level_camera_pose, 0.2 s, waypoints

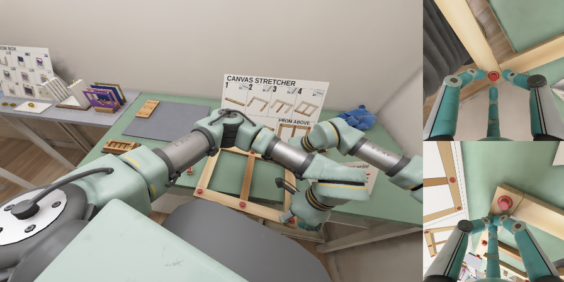R 295 536 389, -20 92 32, -50 19 -84, 0, tips 0 -6 146, 4 3 146, -6 2 147. L 257 525 144, 0 100 0, 25 0 97, 36, tips 0 26 146, 22 -13 147, -22 -13 147. Base. Head 27 48. Camera 1418, 0 75 67, 100 0 0
R574634347480592532450519416000t500500500i500500500m500500500 L564631286500600500525500597036t500500500i500500500m500500500 B500500500 E500500

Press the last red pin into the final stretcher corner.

R574630347480593532450518415048t500529478i465479463m537480462 L553611295500600500525500597036 E499499
